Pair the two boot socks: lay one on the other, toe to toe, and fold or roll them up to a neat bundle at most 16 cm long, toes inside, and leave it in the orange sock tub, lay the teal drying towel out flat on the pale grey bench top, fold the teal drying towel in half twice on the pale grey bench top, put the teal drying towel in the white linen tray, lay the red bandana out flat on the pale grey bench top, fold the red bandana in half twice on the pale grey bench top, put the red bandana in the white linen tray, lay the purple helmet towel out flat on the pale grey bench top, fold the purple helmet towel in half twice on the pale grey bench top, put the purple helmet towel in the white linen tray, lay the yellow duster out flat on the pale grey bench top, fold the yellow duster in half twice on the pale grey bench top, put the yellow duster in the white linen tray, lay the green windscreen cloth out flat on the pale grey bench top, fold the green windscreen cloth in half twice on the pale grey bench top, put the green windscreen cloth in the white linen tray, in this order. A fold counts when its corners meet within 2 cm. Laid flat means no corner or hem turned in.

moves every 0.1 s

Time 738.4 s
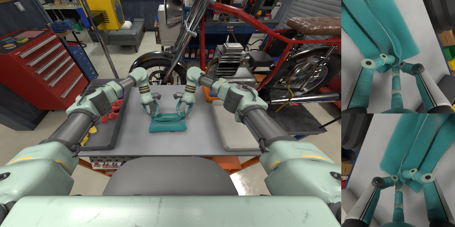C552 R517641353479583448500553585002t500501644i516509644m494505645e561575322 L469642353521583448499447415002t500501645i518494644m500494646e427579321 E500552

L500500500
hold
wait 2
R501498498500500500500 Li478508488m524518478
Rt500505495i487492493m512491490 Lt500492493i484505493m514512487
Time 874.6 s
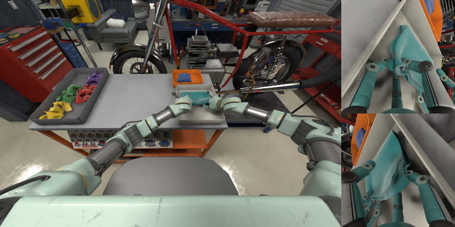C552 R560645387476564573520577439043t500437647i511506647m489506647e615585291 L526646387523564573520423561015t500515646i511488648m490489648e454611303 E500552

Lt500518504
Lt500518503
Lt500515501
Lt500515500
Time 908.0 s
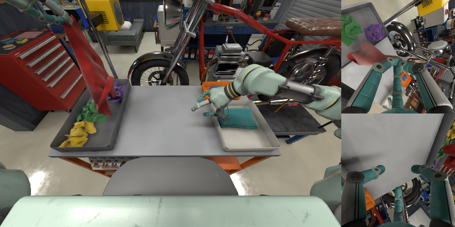C552 R533604338447582523434444550067t500459647i536520647m464521647e624560290 L419525360507571570492430571000t500503646i506499648m493493647e375536295 E500552

R499494501487512514500 L526496492501504498500
R498494501486511514500 L529496492501504498500
R497494501486511514500 L532496491501504497500
R495494502485511515500 L535497491501504497500
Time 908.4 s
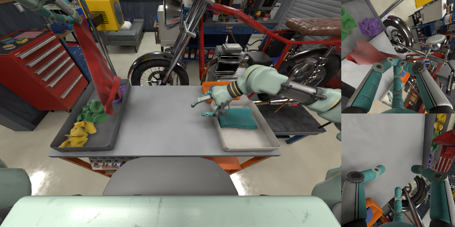C552 R532602339437576518451444567067t500459647i536520647m464521647e625561287 L428524358512570571494429570000t500503646i506499648m493493647e377534296 E500552

R494494502485512515500 L537498491501504497500
R493494502485512515500 L539498490501505498500
R492493501485511514500 L541498491501505498500
R491492501486511514500 L544498491501505498500e521494518
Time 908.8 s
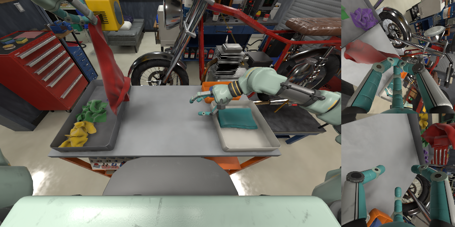C552 R530600340427567514470450581067t500459647i536520647m464521647e626563286 L441524355517568571495429570000t500503646i506499648m493493647e381532299 E500552

R490492500485511514500 L547498491500504497500e525493520
R489493500485511514500 L550498490500504497500
R489493500485511515500 L552498489501504497500
R489493500486511514500 L552498488501505498500
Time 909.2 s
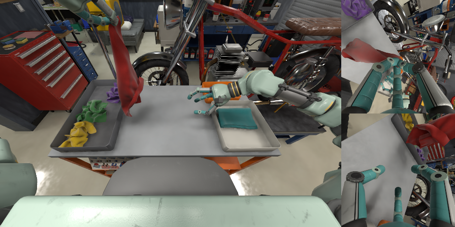C552 R526598340419557513488462592067t500459647i536520647m464521647e626566286 L457523352522567570496428570000t500503646i506499648m493493647e389528305 E500552

R491494500488510512500 L545499489501504498500
R493495499491507509500 L534499491
R495497499495504506500 L519499495
L509499497500501499500
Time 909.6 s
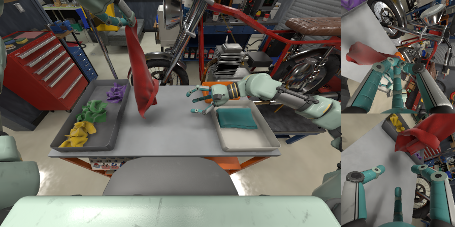C552 R523597340415550515499470595067t500459647i536520647m464521647e626568285 L468524350525567570497428569000t500503646i507499648m493493647e396525309 E500552

hold
R498498499 L499499498
hold
hold
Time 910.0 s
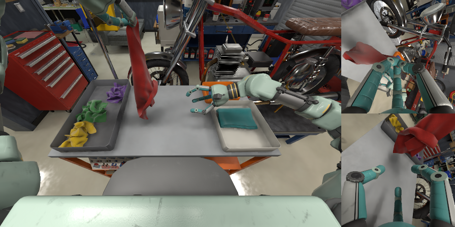C552 R523596340414550515499470595067t500459647i536520647m464521647e626568285 L469524350526567570497428570000t500503646i507499648m493493647e397525309 E500552

hold
hold
R498498498 L498499498
hold
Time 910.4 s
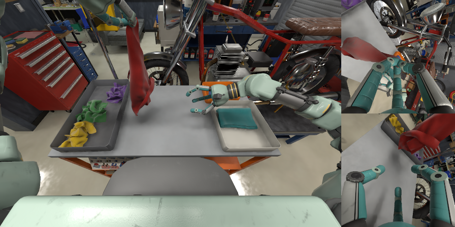C552 R523596340414550515499470595067t500459647i536520647m464521647e626568285 L468524350526567570497428570000t500503646i507499648m493493647e396525309 E500552

hold
hold
hold
hold
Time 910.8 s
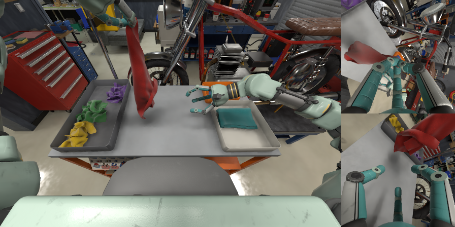C552 R523596340414550515499470595067t500459647i536520647m464521647e626568285 L468524350526567570497428570000t500503646i507499648m493493647e396525309 E500552

hold
hold
hold
hold
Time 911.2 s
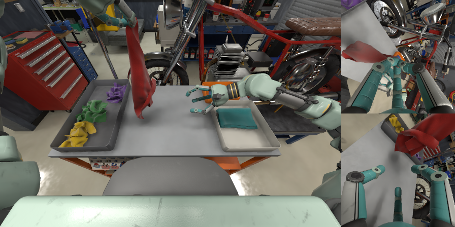C552 R523596340414550515499470595067t500459647i536520647m464521647e626568285 L468524350526567570497428570000t500503646i507499648m493493647e396525309 E500552

hold
hold
hold
hold
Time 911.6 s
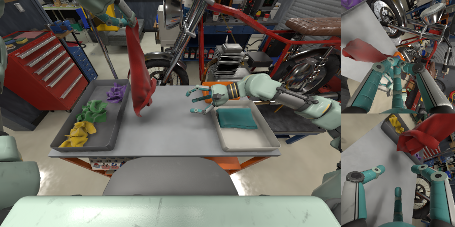C552 R523596340414550515499470595067t500459647i536520647m464521647e626568285 L468524350526567570497428570000t500503646i507499648m493493647e396525309 E500552

hold
hold
hold
hold
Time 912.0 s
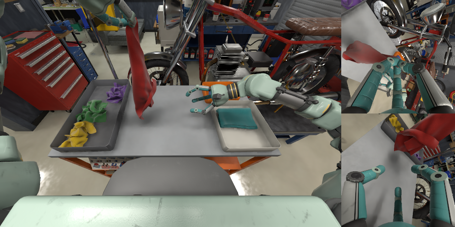C552 R523596340414550515499470595067t500459647i536520647m464521647e626568285 L468524350526567570497428570000t500503646i507499648m493493647e396525309 E500552

hold
hold
hold
hold
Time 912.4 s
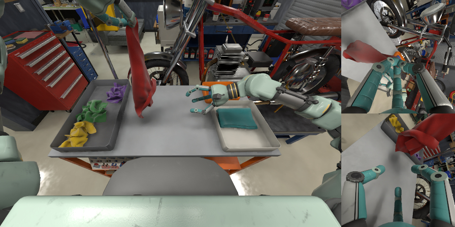C552 R523596340414550515499470595067t500459647i536520647m464521647e626568285 L468524350526567570497428570000t500503646i507499648m493493647e396525309 E500552

hold
hold
hold
hold
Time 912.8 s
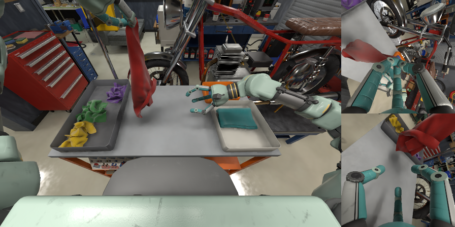C552 R523596340414550515499470595067t500459647i536520647m464521647e626568285 L468524350526567570497428570000t500503646i507499648m493493647e396525309 E500552

hold
hold
hold
hold
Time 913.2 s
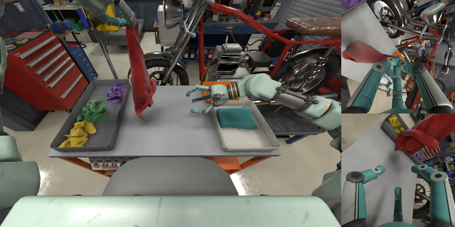C552 R523596340414550515499470595067t500459647i536520647m464521647e626568285 L468524350526567570497428570000t500503646i507499648m493493647e396525309 E500552

hold
hold
hold
hold
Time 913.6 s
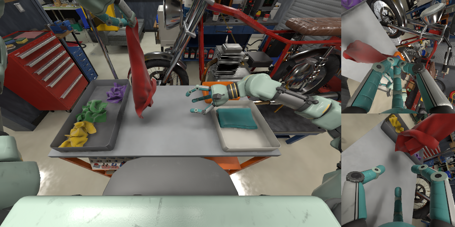C552 R523596340414550515499470595067t500459647i536520647m464521647e626568285 L468524350526567570497428570000t500503646i507499648m493493647e396525309 E500552

hold
hold
hold
hold
hold
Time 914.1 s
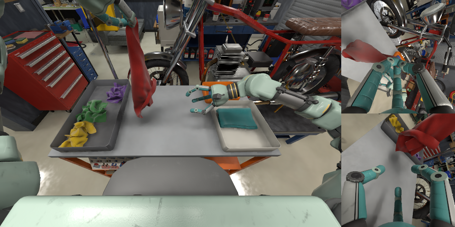C552 R523596340414550515499470595067t500459647i536520647m464521647e626568285 L468524350526567570497428570000t500503646i507499648m493493647e396525309 E500552

R499500497499501501500t500506500i495497500m505497500 L499499498501503501500
R498501496499501502500i496498500m504498500 L499499497501507501500
R497502494498501503500t500507498i492495498m508495498 L499499495501513501500e499520506
R496502492498501504500t500503500i497499500m502499500 L499499494501516501500e499524507
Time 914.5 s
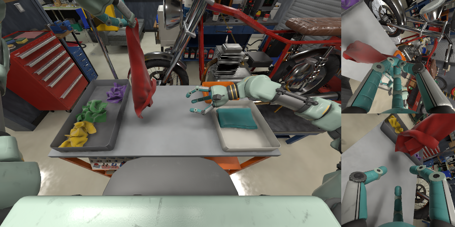C552 R523597340414548515500471596056t500465646i532518646m469518646e626569285 L468524350529567569503428569000t500503646i507499648m493493647e396527309 E500552

R495502491497502505500t500505500i496498500m504498500 L498499494501519502500e500526507
R495503491497502506500t500503501i497499501m503499501 L498498495501519502500
R495504491497502506500t500503500i496498500m503498500 L499498494500520502500
R495503491498501506500t500506498i492495498m508495498 L500498494500520502500
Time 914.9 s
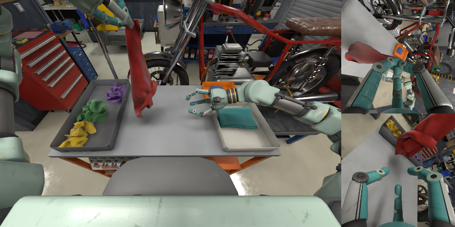C552 R521598337411544515504475597047t500469647i527516646m473516646e627571283 L468523348542567562519427566000t500503646i507499648m494493647e395534311 E500552

R495503491497502506500t500515495i482490493m518490493 L500499494501520502500
R494503491497502506500t500503499i497498499m504498499 L500499494501520501500
R493503491497502506500t500495502i505503502m495503502 L500499495501520501500
R493503491498502505500 L500498495501520501500m526519478
